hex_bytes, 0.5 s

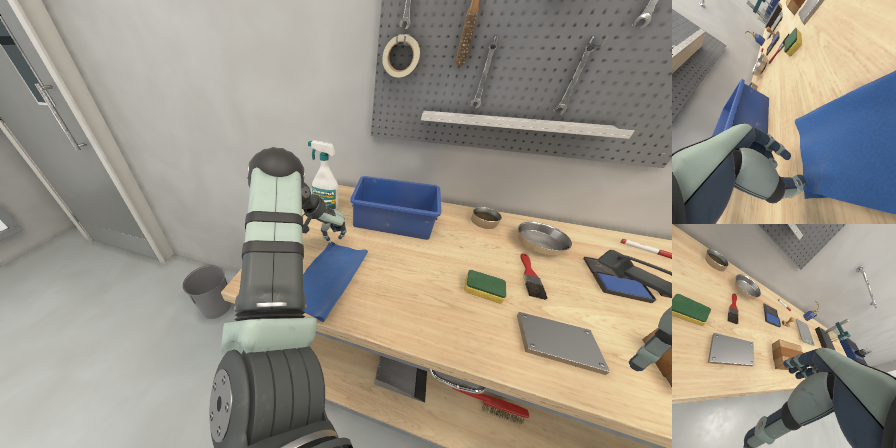R 406 318 167, 0 100 0, 90 0 43, 81, tips 13 -10 103, 18 89 104, 3 90 105, -11 90 102. L -7 524 625, -1 99 11, -98 2 -20, 14, tips 13 -21 104, 13 -59 105, 5 -36 62, -8 -34 56. Camera 584, 0 60 80, 100 0 0

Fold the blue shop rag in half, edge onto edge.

7FF8008008008008010008008008008008008008008008008008008007C280980F6E383F3A6E5C8007967F38018657F18017F48008008007F1
